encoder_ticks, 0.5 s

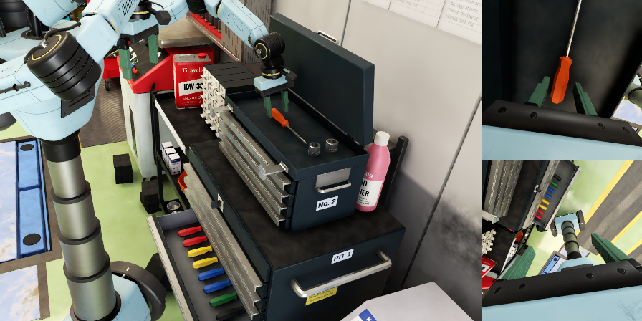R joints 112 8 -68 99 -63 110 -80, 291 21 1439, 0 0 -100, 0 -100 0, 110. L joints -56 144 35 79 -63 58 -20, 571 346 1232, 21 6 -98, -70 -69 -19, 46. Torso joints 505. Camera 847 -816 1825, -26 79 -56, 93 35 6
3322,2137,1278,3176,1332,3295,1143,110,1411,3685,2449,2943,1328,2703,1822,46,505

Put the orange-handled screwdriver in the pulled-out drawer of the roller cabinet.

3322,2136,1278,3174,1332,3296,1142,110,1384,3691,2447,2928,1327,2684,1817,0,505
